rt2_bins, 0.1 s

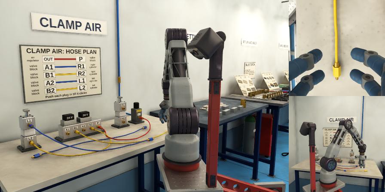R 267 -498 71, -2 -3 -100, 76 -65 0, 41, tips 18 -28 146, 18 28 146, -18 28 147, -18 -28 146. Base. Camera 524 998 474, -7 -99 -15, -100 7 -1

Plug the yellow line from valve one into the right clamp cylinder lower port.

0 123 123 123 126 128 126 181 128 131 128 128 126 128 128 126 128 128 131 128 128 128 128
